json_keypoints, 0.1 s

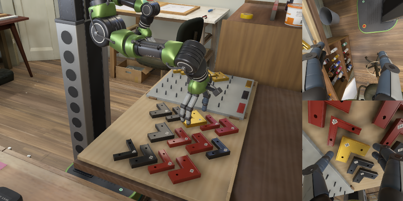R 542 -262 945, 0 0 -100, -32 -95 0, 95, tips 0 -57 146, 12 56 147, -12 56 146. L 136 202 956, 26 -10 -96, -94 22 -27, 126, tips 0 75 145, 12 -74 147, -12 -74 147. Base. Camera 713 -1052 1420, -35 81 -48, 91 41 3
{"right": {"points": [541.9, -261.9, 1064.6, 560.3, -207.1, 944.7, 523.5, -316.2, 944.5], "thumb": [0.0, -56.5, 145.8], "index": [11.5, 55.6, 146.5], "middle": [-11.5, 55.7, 146.4]}, "left": {"points": [105.7, 213.5, 1071.6, 67.9, 218.0, 936.3, 204.8, 186.0, 975.9], "thumb": [0.0, 75.2, 145.4], "index": [11.5, -74.1, 146.5], "middle": [-11.5, -74.1, 146.5]}, "base": [0.0, 0.0, 0.000]}

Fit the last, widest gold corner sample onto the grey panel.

{"right": {"points": [541.6, -261.8, 1050.0, 560.1, -206.9, 930.1, 523.3, -316.3, 929.9], "thumb": [0.0, -56.8, 145.8], "index": [11.5, 56.4, 147.2], "middle": [-11.5, 56.1, 146.3]}, "left": {"points": [105.6, 213.5, 1071.5, 67.8, 217.9, 936.3, 204.8, 185.9, 976.0]}, "base": [-0.1, 0.1, 0.000]}
